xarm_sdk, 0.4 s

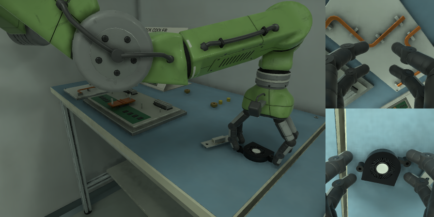R 460 -330 14, 0 0 -100, -17 99 0, 71, tips 18 -43 147, 18 43 147, -18 44 147, -18 -44 147. L 408 423 105, 0 0 -100, 70 71 0, 29, tips 18 23 146, 18 -22 147, -18 -23 146, -18 23 146. Base. Camera 36 -497 283, 59 70 -39, 76 -65 -1
right.set_servo_cartesian([460.1, -329.6, 14.1, 179.8, -0.1, -170.1])
right.set_gripper_position(478)
right.move_thumb(18.4, -43.5, 146.7)
right.move_index(18.4, 43.5, 146.7)
right.move_middle(-18.4, 43.8, 146.8)
right.move_ring(-18.4, -43.7, 146.7)
left.set_servo_cartesian([408.0, 423.1, 105.2, 180.0, -0.2, 135.3])
left.set_gripper_position(198)
left.move_thumb(18.4, 23.0, 146.4)
left.move_index(18.4, -22.4, 146.7)
left.move_middle(-18.4, -22.8, 146.5)
left.move_ring(-18.4, 22.5, 146.2)
base.move(0.0, 0.0, 0.0)

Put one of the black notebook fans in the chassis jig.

right.set_servo_cartesian([459.7, -329.6, 7.4, 179.8, 0.0, -170.1])
right.set_gripper_position(481)
right.move_thumb(18.4, -43.7, 146.7)
right.move_index(18.4, 43.8, 146.7)
right.move_middle(-18.4, 44.1, 146.8)
right.move_ring(-18.4, -44.0, 146.7)
left.set_servo_cartesian([407.9, 423.3, 105.2, 180.0, -0.2, 135.3])
left.move_index(18.4, -22.6, 146.7)
left.move_middle(-18.4, -22.3, 146.5)
left.move_ring(-18.4, 22.7, 146.4)
base.move(0.1, 0.0, 0.0)
